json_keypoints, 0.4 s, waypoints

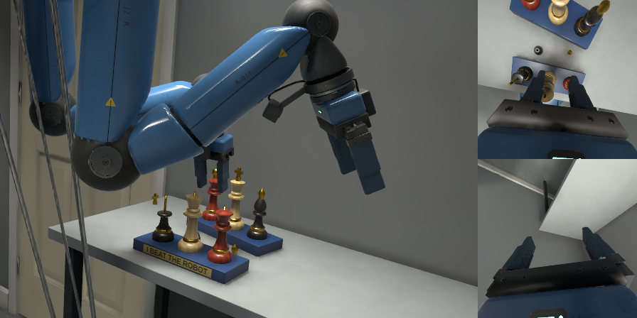R 375 -358 328, 41 -20 -89, 49 87 3, 94. L 427 109 185, 21 10 -97, 44 -90 1, 48. Base. Camera -178 -814 467, 58 79 -19, 81 -57 10
{"right": {"points": [325.8, -334.2, 434.5, 347.5, -407.8, 326.0, 403.3, -308.4, 329.7]}, "left": {"points": [401.4, 96.9, 301.3, 441.6, 78.1, 184.8, 412.2, 139.0, 184.4]}, "base": [0.0, 0.0, 0.000]}

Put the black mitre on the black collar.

{"right": {"points": [325.9, -334.0, 434.5, 347.6, -407.7, 326.1, 403.4, -308.4, 329.7]}, "left": {"points": [418.4, 179.0, 184.7, 460.7, 165.8, 68.2, 424.7, 223.0, 68.2]}, "base": [0.2, 0.0, 0.000]}
